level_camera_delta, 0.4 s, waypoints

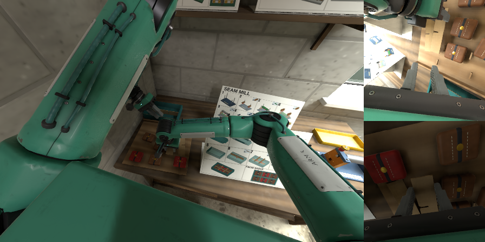R -66 615 328, 2 100 9, -98 0 19, 39. L -124 468 451, 63 76 -15, -74 64 18, 26. Base. Head 17 49. Camera 1531, 0 75 66, 100 0 0

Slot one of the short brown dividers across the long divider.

R484429525511505551495 L500500500 E501500
